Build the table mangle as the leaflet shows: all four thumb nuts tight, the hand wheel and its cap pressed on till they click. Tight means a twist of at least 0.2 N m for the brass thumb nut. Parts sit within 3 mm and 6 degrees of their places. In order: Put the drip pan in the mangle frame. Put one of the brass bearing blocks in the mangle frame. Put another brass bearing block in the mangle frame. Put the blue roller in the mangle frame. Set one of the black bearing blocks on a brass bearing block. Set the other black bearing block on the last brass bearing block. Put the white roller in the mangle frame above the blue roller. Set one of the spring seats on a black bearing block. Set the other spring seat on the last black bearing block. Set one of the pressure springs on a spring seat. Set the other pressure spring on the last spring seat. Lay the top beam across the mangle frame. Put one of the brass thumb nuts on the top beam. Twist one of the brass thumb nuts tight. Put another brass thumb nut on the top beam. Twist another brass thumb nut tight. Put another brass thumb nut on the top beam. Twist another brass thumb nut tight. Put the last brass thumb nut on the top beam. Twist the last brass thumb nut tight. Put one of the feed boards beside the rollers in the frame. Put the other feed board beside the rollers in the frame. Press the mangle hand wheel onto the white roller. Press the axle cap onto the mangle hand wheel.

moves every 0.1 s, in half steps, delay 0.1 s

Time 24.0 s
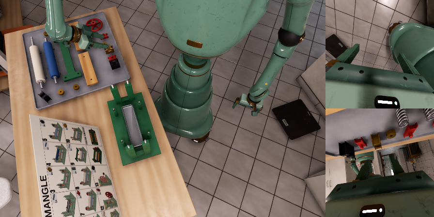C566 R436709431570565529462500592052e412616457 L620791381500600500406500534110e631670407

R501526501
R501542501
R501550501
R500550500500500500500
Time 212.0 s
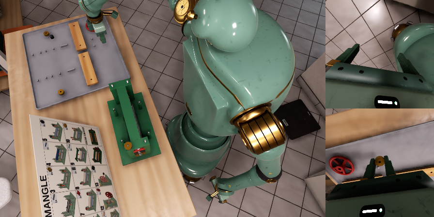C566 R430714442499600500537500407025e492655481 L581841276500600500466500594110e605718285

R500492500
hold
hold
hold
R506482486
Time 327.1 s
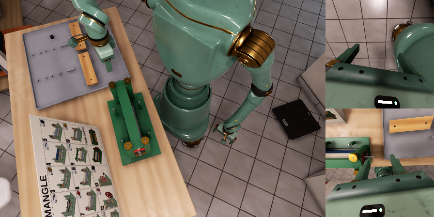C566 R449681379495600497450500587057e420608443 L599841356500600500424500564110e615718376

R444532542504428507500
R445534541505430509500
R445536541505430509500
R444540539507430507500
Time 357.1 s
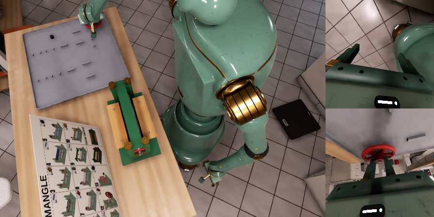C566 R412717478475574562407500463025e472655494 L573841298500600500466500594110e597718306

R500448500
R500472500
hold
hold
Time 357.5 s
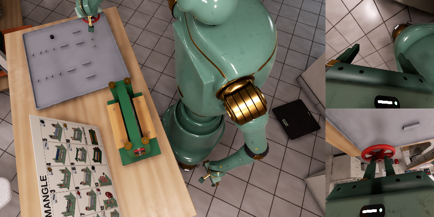C566 R412709477475574562407500463025e473653496 L573841298500600500466500594110e597718306

R509490483496500498500
R519482462489500497500
R534484432473500492500
R549492407459500486500
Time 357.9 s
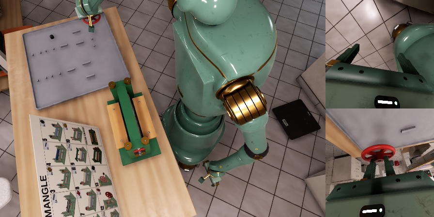C566 R414706472476578558407499463025e473653495 L573841298500600500466500594110e597718306

R558498387448502480500
R563502377440502477500
R564504373434502474500
R564502376433502473500
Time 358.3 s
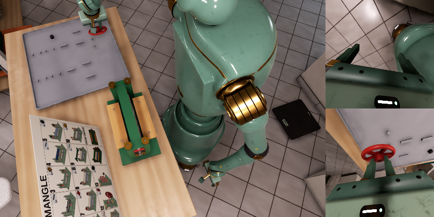C566 R426706448487596525407497464025e472651495 L573841298500600500466500594110e597718306

R563502377434504474500
R561500376434504474500e508500509
R563500374433502473500
R563496374433502473500
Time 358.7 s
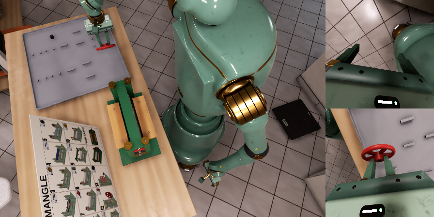C566 R438707423505598479405498467025e473651496 L573841298500600500466500594110e597718306

R563496374434502474500
R561494376438504476500
R553494390450502479500
R545494408459502483500
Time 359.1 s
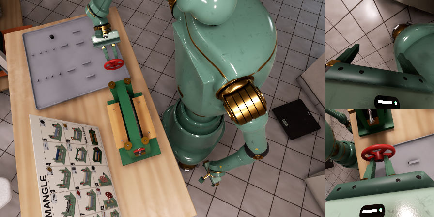C566 R450707397520577440405500469025e472655495 L573841298500600500466500594110e597718306

R533496430475502491500
R523498454487502495500
R511500476
R503500492
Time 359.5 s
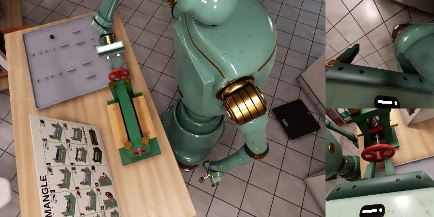C566 R456706384524566429405501470025e468660491 L573841298500600500466500594110e597718306

hold
hold
R497496497501500501500
R496494493503500503500
R499496484501500504500
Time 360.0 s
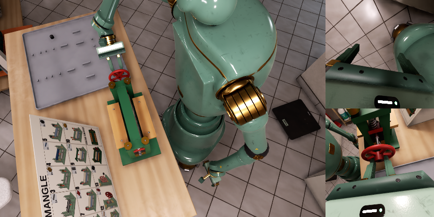C566 R456706383523566429405501470025e468660490 L573841298500600500466500594110e597718306

R506498478e486496485
R508498482
R506498486
R503500492
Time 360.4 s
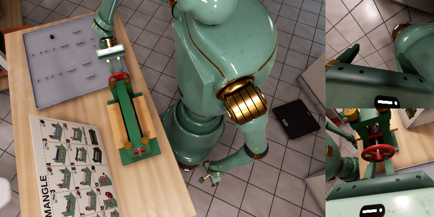C566 R456706380522567429405499470025e465660487 L573841298500600500466500594110e596718306

R503498492
R505498490
R506500489
R504500493
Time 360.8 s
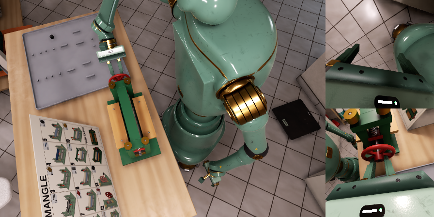C566 R457706378522567429405499470025e464660486 L573841298500600500466500594110e596718306

hold
R500498500
hold
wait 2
R505498490
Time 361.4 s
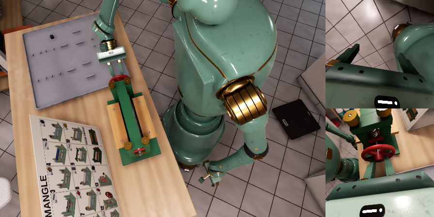C566 R457706377522567429405500470025e463661485 L573841298500600500466500594110e596718306

R508498479
R511498473
R511498473
R508498479
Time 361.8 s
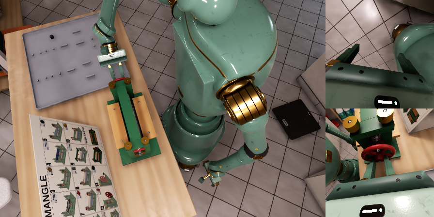C566 R459706372522567429405500470025e461661482 L573841298500600500466500594110e596718306

R506500483
hold
hold
hold
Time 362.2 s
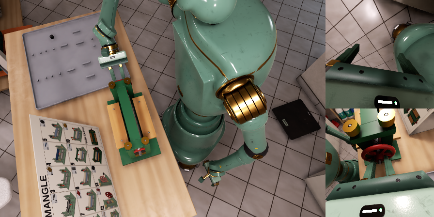C566 R459706371522567429405500470025e460662480 L573841298500600500466500594110e596718306

R503498492
R502498496
R500498500
R500498503
hold
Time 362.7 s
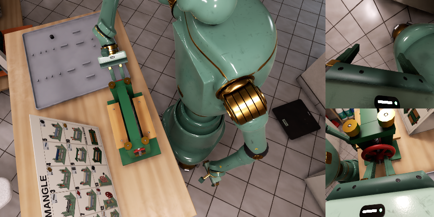C566 R459706371522567429405500470025e460662481 L573841298500600500466500594110e596718306

hold
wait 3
R500500500500500500514
R500500500500500500511
hold
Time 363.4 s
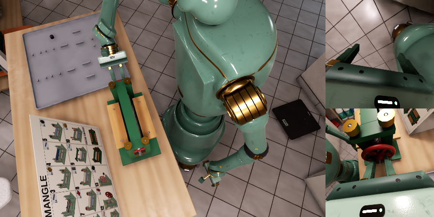C566 R459706371522567429405500470038e460662481 L573841298500600500466500594110e596718306

hold
hold
R500494506
R497488511
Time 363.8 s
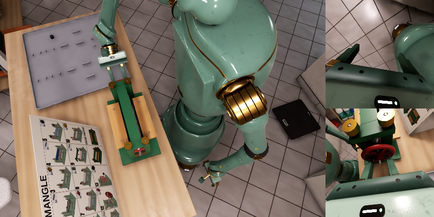C566 R459706371522567429405500470036e460662481 L573841298500600500466500594110e596718306

R494482517
R494476522
R492470529
R483468538
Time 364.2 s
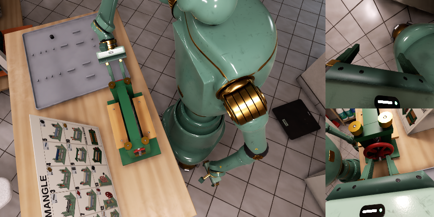C566 R458702375522567429405499470036e462660484 L573841298500600500466500594110e596718306

R460476551507498507500
R433484563512498516516
R410496574520496527500
R397504581529494536500
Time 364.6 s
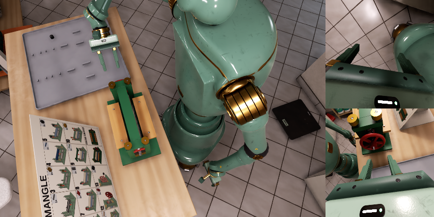C566 R448697387517573434405494469052e466656489 L573841298500600500466500594110e596718306

R390508582536492541500
R386510583540490542500e490480493
R386512583543490542500
R387512585546488542500
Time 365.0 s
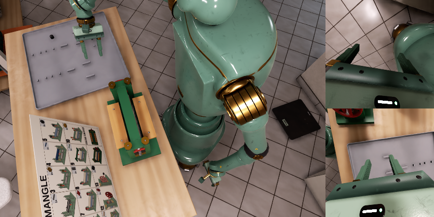C566 R429699402501587451410479461052e467652490 L573841298500600500466500594110e596718306

R387512585550488541500
R386512586551488540500
R384510584554486537500
R386510586554486534500
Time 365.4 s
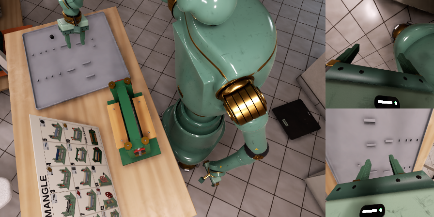C566 R403701422476596486423472443052e463651486 L573841298500600500466500594110e597718306

R386510583554488531500
R389512583556488530500e474504464
R390512582553490527500
R393512579550490524500
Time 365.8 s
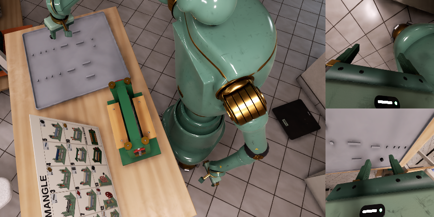C566 R380704440458589519434484427052e458652479 L573841298500600500466500594110e597718306

R406514570545492518500
R422516557535494514500
R444516539522496509500
R465518524511498506500
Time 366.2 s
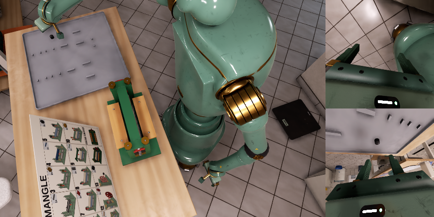C566 R362707454449576540438499422052e452655471 L573841298500600500466500594110e597718306

R483512511
hold
hold
hold
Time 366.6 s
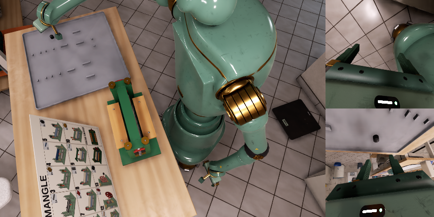C566 R359709456447574542438500421052e451657468 L573841298500600500466500594110e597718306

R500514500500500500478
R500528497
R500542497
R501546499
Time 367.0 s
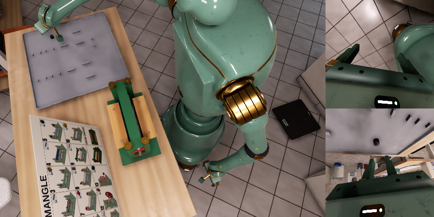C566 R359713456447574542438500421030e451658467 L573841298500600500466500594110e597718306

R501546501
R500538500
R500530500
R501520499
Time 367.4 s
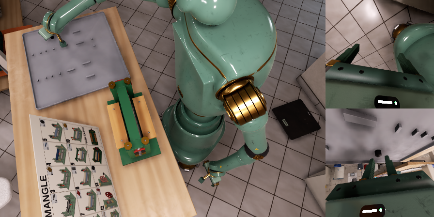C566 R359722456447574542438500421030e451663465 L573841298500600500466500594110e597718306

R501510501
hold
hold
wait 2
R500498500500502500470
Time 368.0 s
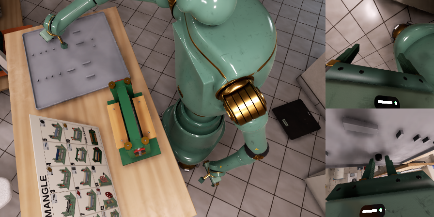C566 R359724456447574542438500421030e451664464 L573841298500600500466500594110e597718306

hold
hold
hold
hold
R501488499
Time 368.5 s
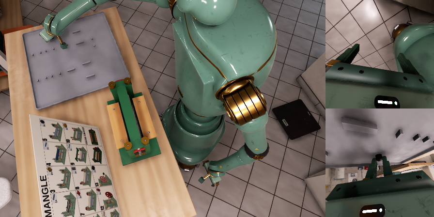C566 R359724456448574542438500422017e450664464 L573841298500600500466500594110e597718306

R501478499
R501464501e504478510
R501454501e501474510
R500442500
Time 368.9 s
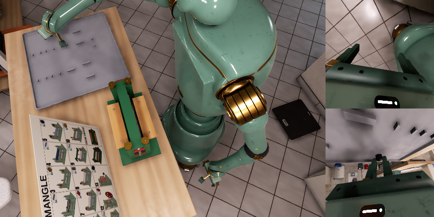C566 R359719456447574542438500422017e451662465 L573841298500600500466500594110e597718306

R500440500
R500458500
hold
R500498500
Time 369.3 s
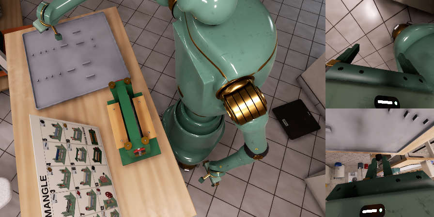C566 R359709456448574542438500422017e451657467 L573841298500600500466500594110e596718306

hold
R504498499
R519490491497500500500
R536484477490500498500
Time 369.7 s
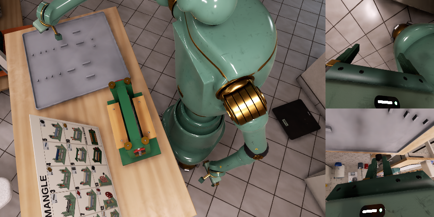C566 R360709456448574542438500422017e451657467 L573841298500600500466500594110e596718306

R562484458476502492500
R587490440464506485500
R604496429454508480500
R614500423447510476500
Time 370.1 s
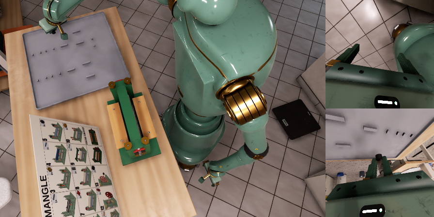C566 R374706446452583528436489424017e455655475 L573841298500600500466500594110e596718306

R618502418444512473500e530488543
R620502417443514469500e529488539
R620502414442516464500
R620500414443516460500
